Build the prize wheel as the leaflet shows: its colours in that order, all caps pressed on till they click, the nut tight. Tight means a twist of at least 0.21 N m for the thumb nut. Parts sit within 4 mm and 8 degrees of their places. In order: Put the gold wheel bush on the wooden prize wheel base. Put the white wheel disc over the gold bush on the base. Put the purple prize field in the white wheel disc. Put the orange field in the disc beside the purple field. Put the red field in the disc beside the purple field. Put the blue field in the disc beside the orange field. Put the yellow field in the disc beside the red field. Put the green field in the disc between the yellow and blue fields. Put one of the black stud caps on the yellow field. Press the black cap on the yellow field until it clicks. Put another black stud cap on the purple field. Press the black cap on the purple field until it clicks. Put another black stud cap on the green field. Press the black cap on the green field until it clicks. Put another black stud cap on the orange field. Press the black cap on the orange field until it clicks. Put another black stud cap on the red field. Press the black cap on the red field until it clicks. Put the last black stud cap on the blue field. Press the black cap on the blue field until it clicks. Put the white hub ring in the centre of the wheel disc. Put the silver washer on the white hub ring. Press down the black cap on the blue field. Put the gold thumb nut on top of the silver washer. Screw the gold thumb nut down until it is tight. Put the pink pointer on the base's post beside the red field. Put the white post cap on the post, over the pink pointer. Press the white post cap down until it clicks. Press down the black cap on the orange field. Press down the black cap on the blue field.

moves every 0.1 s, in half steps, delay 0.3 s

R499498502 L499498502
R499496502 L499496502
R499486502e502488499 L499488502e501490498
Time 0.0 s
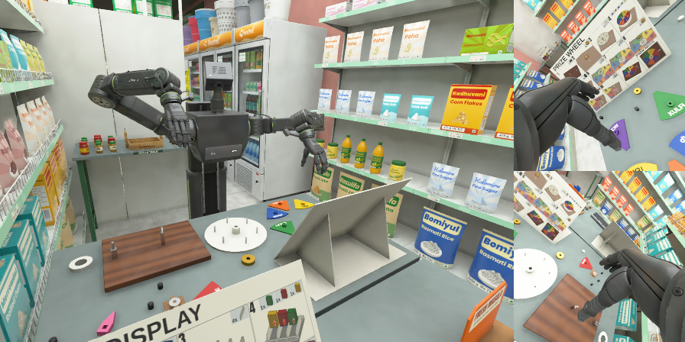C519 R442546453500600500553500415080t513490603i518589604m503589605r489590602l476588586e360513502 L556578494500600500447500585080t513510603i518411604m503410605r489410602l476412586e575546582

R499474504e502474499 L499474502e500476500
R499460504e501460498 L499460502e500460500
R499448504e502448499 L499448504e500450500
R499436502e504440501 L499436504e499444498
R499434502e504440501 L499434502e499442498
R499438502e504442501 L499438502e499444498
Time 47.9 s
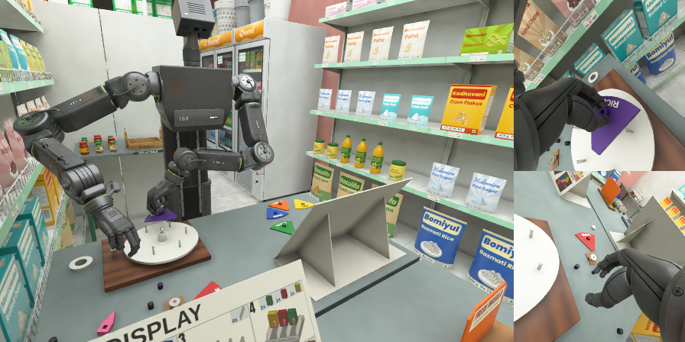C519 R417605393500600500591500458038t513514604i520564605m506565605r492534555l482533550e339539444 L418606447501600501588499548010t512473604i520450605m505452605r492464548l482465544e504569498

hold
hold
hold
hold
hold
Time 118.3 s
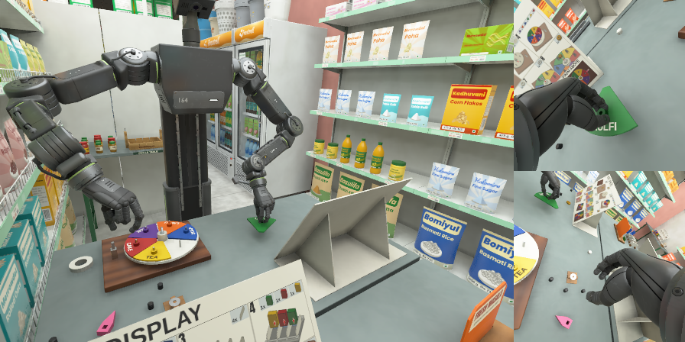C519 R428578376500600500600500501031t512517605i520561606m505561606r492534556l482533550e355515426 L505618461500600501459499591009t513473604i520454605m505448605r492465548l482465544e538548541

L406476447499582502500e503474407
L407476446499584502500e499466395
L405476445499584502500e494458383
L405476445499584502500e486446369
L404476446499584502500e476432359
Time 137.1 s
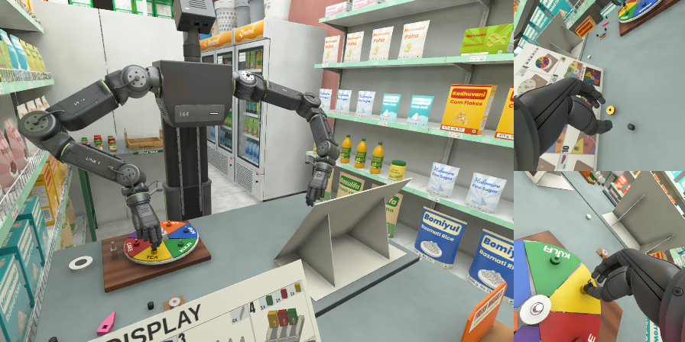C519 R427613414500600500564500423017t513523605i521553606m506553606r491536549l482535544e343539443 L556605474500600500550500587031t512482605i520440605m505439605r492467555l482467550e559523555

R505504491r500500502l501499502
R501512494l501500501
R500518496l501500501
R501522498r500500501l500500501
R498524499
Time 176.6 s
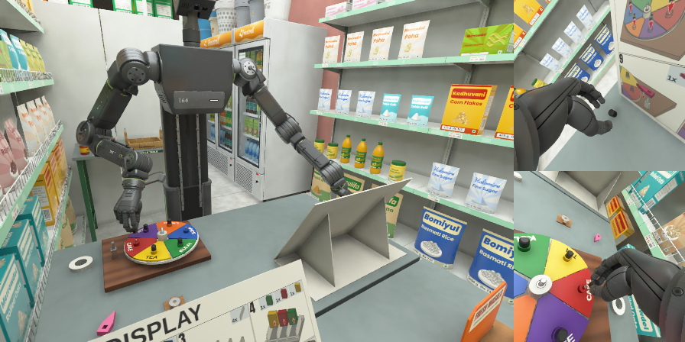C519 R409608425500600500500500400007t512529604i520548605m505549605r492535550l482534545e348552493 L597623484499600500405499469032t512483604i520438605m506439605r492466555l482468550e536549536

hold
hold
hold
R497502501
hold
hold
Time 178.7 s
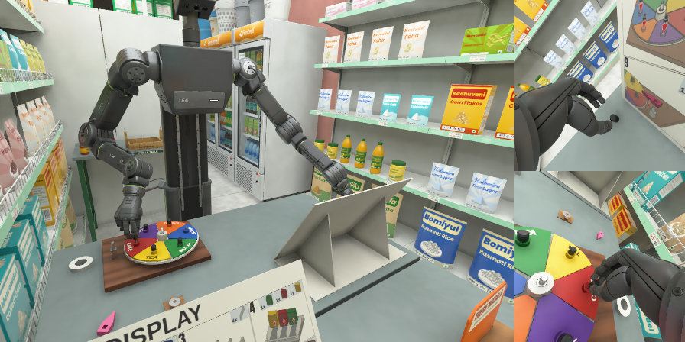C519 R409614424500600500500500400007t512528604i520548605m505549605r492535550l482534545e350553493 L598623485500600500406500466032t512483604i520438605m506439605r492466555l482468550e536549534

Rt501506499
hold
hold
R499502502t500503499i500499499m500498499 L496510500t500496500i500505500m500505500
R499504502t499500500i500499500m500500501 L493522500
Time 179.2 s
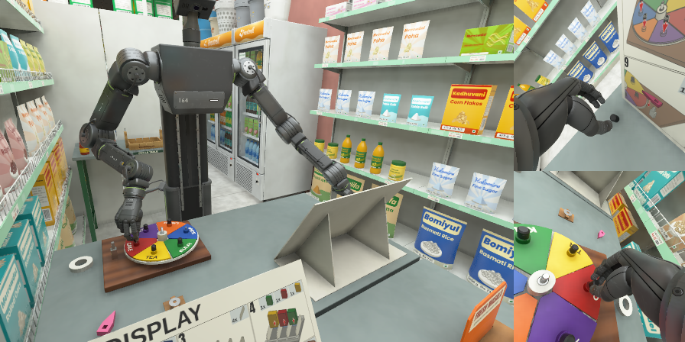C519 R409615424500600500500500400007t512528604i520548605m505549605r492535550l482534545e351554493 L598623485500600500406500466032t512483604i520438605m506439605r492466555l482468550e536549534

R499500502t500499500i500501500m500501500 L493530500t500496500m500505500
R498494499t500498500i500502500m500502500 L495530501t500497500i500505500m500505500
R498486496t500498499i500503500m500502499 L497526501t500497500i500505500m500505500
R498482492t500497500i500503500m500503500 L497522501t500497500i500505500m500505500
R498482487t500492500i500510500m500509500r500500502l500500501 L497516501t500497500i500505500m500505500
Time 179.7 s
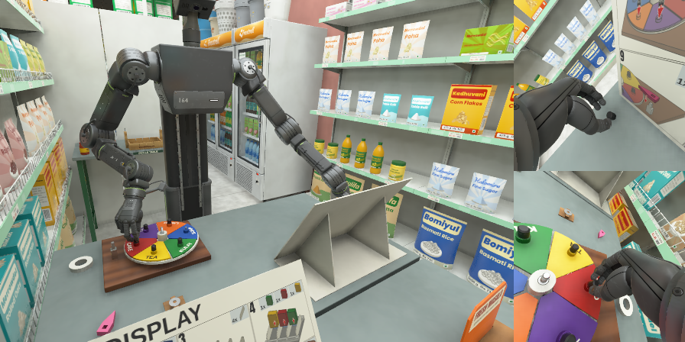C519 R409616424500600500500500400009t512527605i521549605m505550606r492535550l482534545e351554494 L598627485500600500406500466023t513479604i520443605m506444605r492466555l482468550e535550533

R498486483t500492500i500510500m500510500 L497510501t500497500i500505500m500505500
R500490479l500500501 L497506501t500496500i500505500m500505500
R499494478i499504500r500500502l500500501 L499502502t500496500i500505500m500506500
R498500483l501498503 Lt500501500i500505500m500506500
R497504489 Lt500497499i499502499m499502499
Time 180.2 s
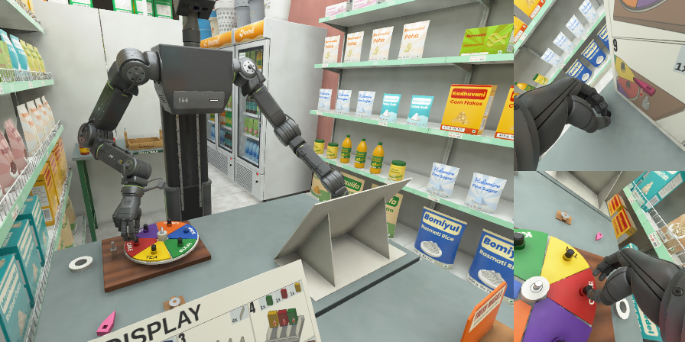C519 R409613422500600500500500400027t512519604i521559605m505559605r492535552l482534546e350554492 L598631484500600500406500466011t513475604i520451605m506452605r492466555l482468550e534550529

R497512494r500500501 Lt501492497i499502498m499502497r500500498l500499498
R498518496r500499501l500500501 Lt501490498m499501498l501500498
R497522498t501500500 Lt501490498i499503499m500503499r500500497l501500498
R497524501l500500501 Lt500492498i499505499l501500498
R495522501r500499501 L498492499r500500498
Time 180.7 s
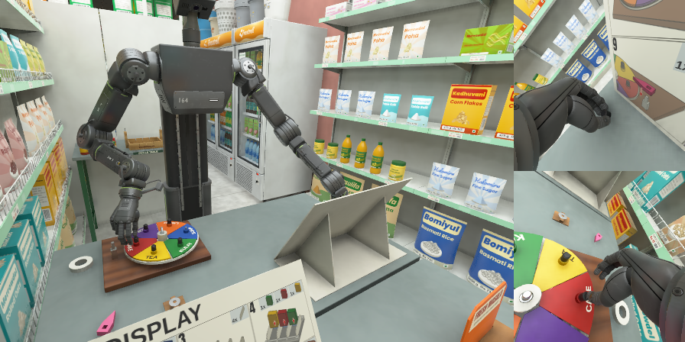C519 R409614419500600500500500400031t512518604i520561605m505561605r492535554l482532549e351554489 L598631484500600500406500466007t513474604i520453605m505455605r492466555l482467549e534550529

R494522499 L498482499t500493498m500504498r500500498l500500498
R495522497t501499501 L493464496498508499500
R499520497t501498502 L481450493500516500500r500500498l500500498e515496562
R499520502 L445452484500528500500e508500578
R500520504 L404464474500538500500e498504580
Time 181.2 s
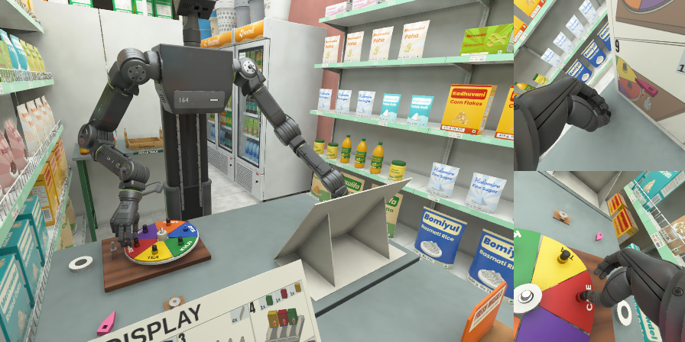C519 R409615419500600500501500400030t512518603i520561605m505561605r492534555l482532550e351554489 L598629485500600500406500466007t513473604i520453606m506454606r492466551l483467546e534550529

R498522503 L376476467500546500500r500499499l500499499e489508575
R495522501 L362482463500550500500e485508565
R493522500t503497502 L359484464502552501500e485506554
R491522499t503496502 L355486462502554501500e486506545
R492522502 L357486463502554501500r499499499l500499500e485506533
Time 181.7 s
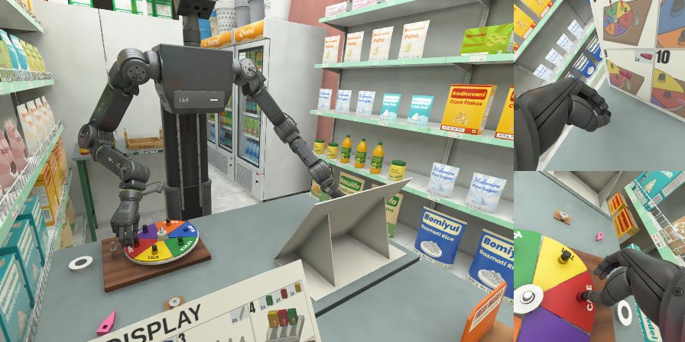C519 R409615419500600501501501400029t511519604i520561605m505561605r492533555l482532550e352555489 L583622481501600499401501488007t513473604i520453606m506455605r492466549l482467544e535550543

R493522505t502495501 L355486462501554503500e485508526
L356486460499554502500e485508517
R497520501t501494501 L356486460499554502500
R497510501e502500501 L357486463499554502500
R499496502t500493502e498498499 L357488463502554501500
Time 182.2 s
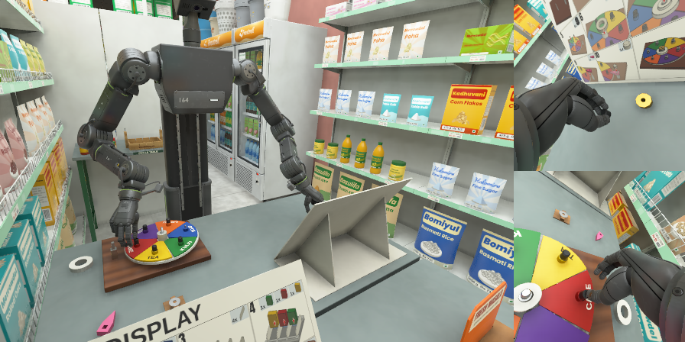C519 R409615419501600501501501400028t513520604i520561605m505561605r492533555l482532550e351554489 L555619474501600500403501524007t513473604i520453606m506455605r491465548l482465544e532552552

R501482503t500493502 L358486461500554500500
R501468503t500493501 L358486461499554502500
R487460502t500495500 L360484467499554502500
R468460500500496500500t499501499 L361484468499554502500e478516471
R435476492500492500500t499504499 L361486468500554500500e477518464
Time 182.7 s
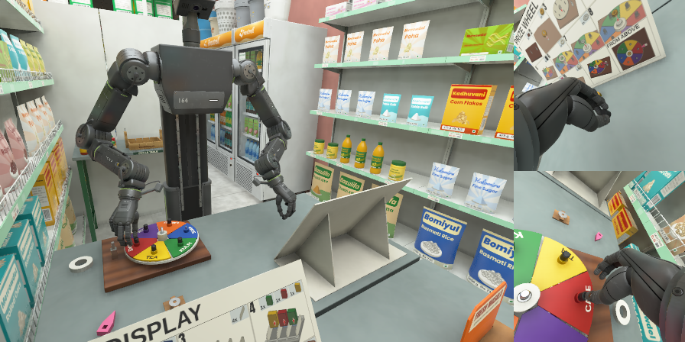C519 R409614419500600500501500400033t514515606i520561605m505561605r492533555l482532550e350554489 L526616466501600500419501559007t513473604i520453606m506455605r491465548l482465544e528555552

R404494486500488500500t499505499 L360486467500552500500e474518457
R386516482500486500500 L359486464500552500500
R381534482500484500500 L361486465499554502500
R386552482500484500500 L361486465499554502500
R395564485499486502500 L362486466501554503500
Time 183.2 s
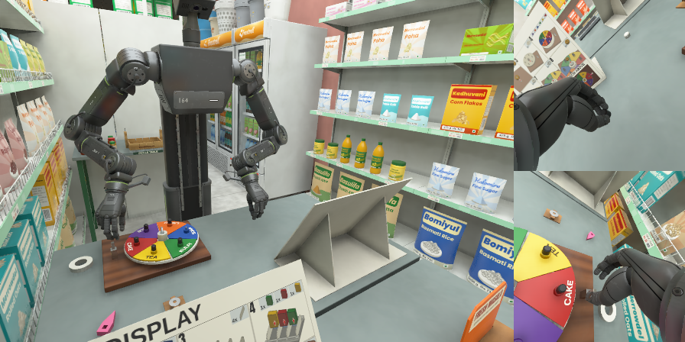C519 R398609417500600500505500400032t513516605i520561605m505561605r492533555l482532550e342547488 L498613459501600500446501584007t513473604i520453606m506455605r491465548l482465544e522559546

R412564488497488501500 L364486467501552503500e460512433
R431558492497490501500 L364486467499552502500e460508430
R456538495 L364486467499554502500e455506425
R478520499500496500500 L366488468499552502500e451504425
L380490472500548500500
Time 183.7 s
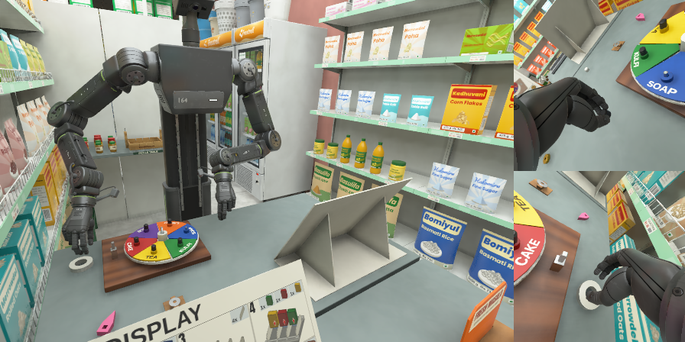C519 R377620414500600500515500401031t513517605i520561605m505561605r492533555l482532550e332536486 L470611451500600500480500598007t513473604i520453606m506455605r491465548l482465544e514562535

L400492477500540500500
L435494485499526502500
hold
hold
hold
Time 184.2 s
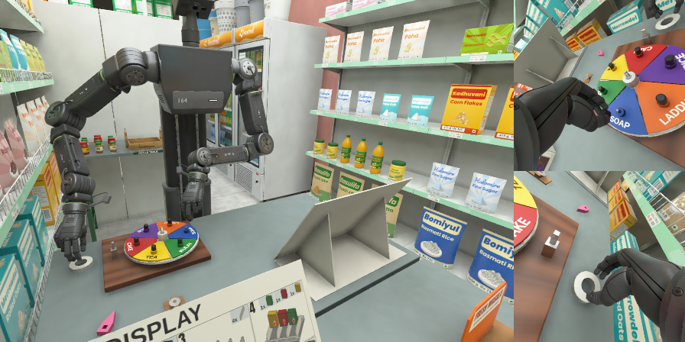C519 R372624413500600500518500402031t513517605i520561605m505561605r492533555l482532550e332535485 L445609445501600500513500599007t513473604i520453606m506455605r491465548l482465544e505563521

hold
hold
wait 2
R503498502
hold
hold
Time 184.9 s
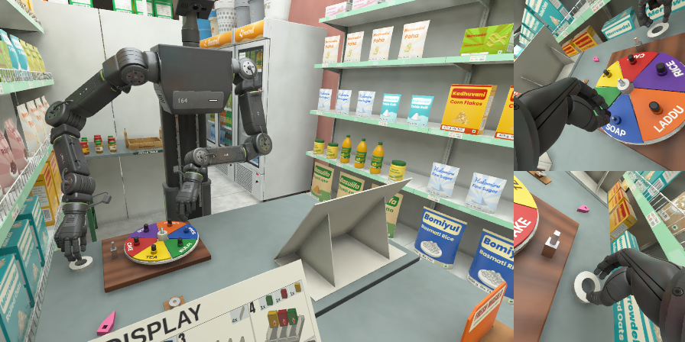C519 R372624413500600500518500402031t513517605i520561605m505561605r492533555l482532550e332535485 L442608444500600499517501599007t513473604i520453606m506455605r491465548l482465544e503563518

hold
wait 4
Rt500495500i500505500m500506500 L504512500
Rt500489500i500511500m500511500 L507526500
Rt500484500i500516500m500516500 L507530500
Rt500483500i500517500m500516500 L503528502
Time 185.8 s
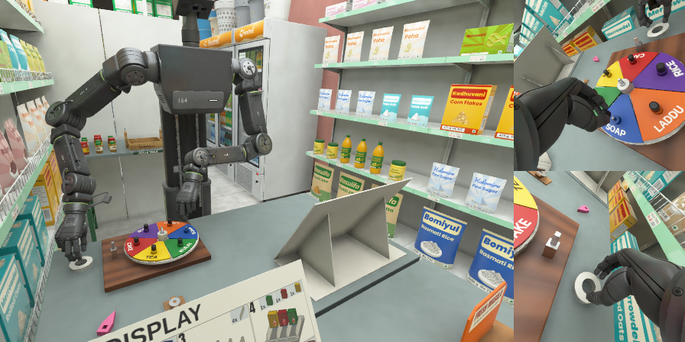C519 R373624413500600500518500402031t513517605i520561605m505561605r492533555l482532550e332536485 L442609444500600499517501599007t513473604i520453606m506455605r491465548l482465544e503563518

L502522501500500500500
L501520503
hold
L501506503
hold
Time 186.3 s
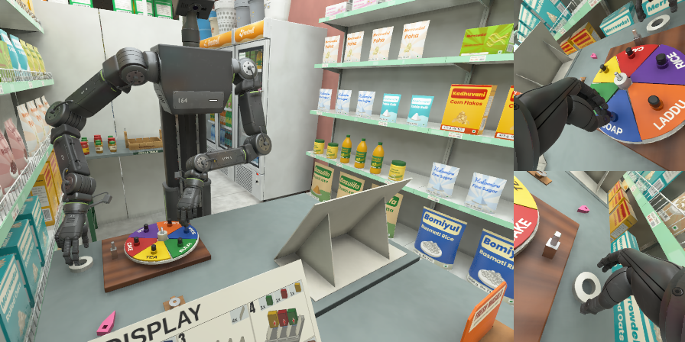C519 R373624413500600500518500402072t512497605i520582605m505581606r492533555l482532550e332536485 L443614444500600500517500599007t513473604i520453606m506455605r491465548l482465544e503563519

hold
hold
L501502503t501496499i499503499m500502499
L501504503t500501500i500501500m500501500
L501500503i500499500m500499500
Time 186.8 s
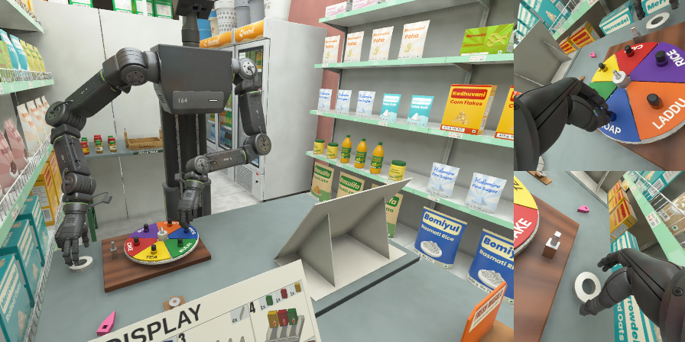C519 R373624413500600500518500402073t512496605i520583605m505582606r492533555l482532550e332536485 L443615444500600500517500599007t513473604i520453606m506455605r491465548l482465544e502563519

L501494503t500501500i500498500m500498500
L501486498t500502500i500497500m500497500
L500482493t500503500i500497500m500497500
L498482487t500508500i500490500m500488500r500501502l500500501
L498484483t500508500i500489500m500487500r500502503
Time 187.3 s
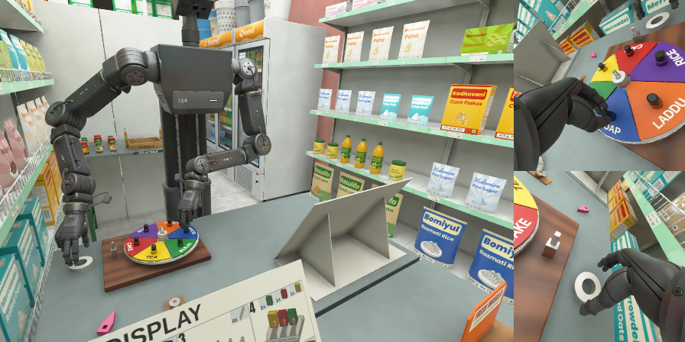C519 R373624413500600500518500402073t512496605i520583605m505582606r492533555l482532550e332536485 L443615444500600500517500599010t513475604i520451606m506453606r491465548l482465544e502563519

L498490480t500505500r500501505l501502503
L497494482t500501500l501502503
L497500485r500500503l500501502
L499504490l500500501
L500510496r500500502l500500501
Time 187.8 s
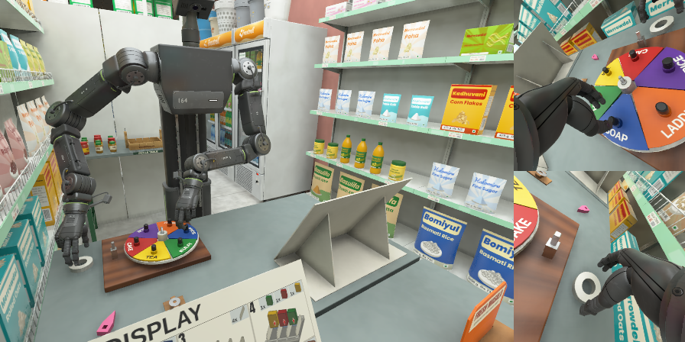C519 R373624413500600500518500402073t512496605i520583605m505582606r492533555l482532550e332536485 L443613441500600500517500599030t513483604i520440606m506440606r491466551l482466545e502563517

L502516501
L502522504l500500501e499498497
L504524505l500500501
L504522505l500500501
L507522504l500500501
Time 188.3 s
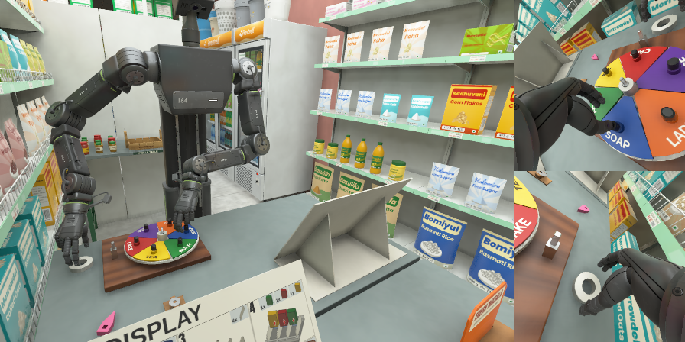C519 R373624413500600500518500402073t512496605i520583605m505582606r492533555l482532550e332536485 L442614439500600500517500599031t513483604i520439606m506439606r491466555l482467548e500563515

L506522501
L504522498t501502501
L501520498l501500501
L500520500t501502502
hold
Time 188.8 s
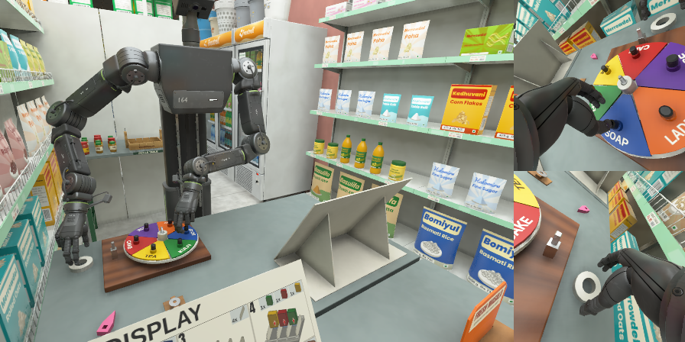C519 R373624414500600500518500402073t512496605i520583605m505582606r492533555l482532550e332536485 L443615439500600500517500599030t512481603i520439606m506439606r491466555l482467549e501562514

L505520503t502500502
L508522507t503500501
L507522508t503499501
Lt503500501
L502522508t503500501
L504522505t504501501
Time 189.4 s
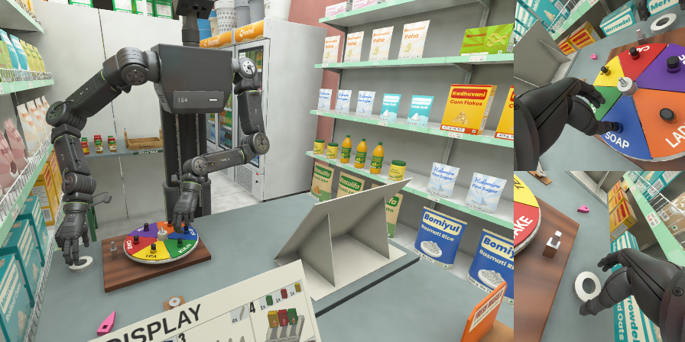C519 R373624413500600500518500402073t512496605i520583605m505582606r492533555l482532550e332536485 L442615439500600501517499598032t511483605i520439606m506439606r491466556l482467550e500562514

L505520503
L506510501
L504496500
L502482501t504502501
L501468503t503502500
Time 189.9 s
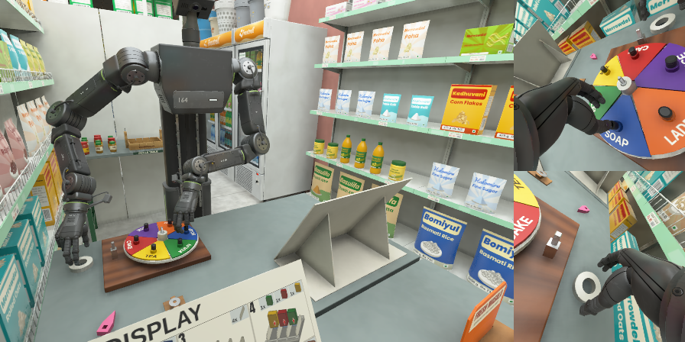C519 R373624413500600500518500402073t512496605i520583605m505582606r492533555l482532550e332536485 L442615439500600501517499598030t511481605i520439606m506439606r491466556l482467550e500562514

L515458511497496501500
L535458520498490499500t498500499
L570470534500482500500
L600482547500474500500t497499500e565498559
L620492556500470500500
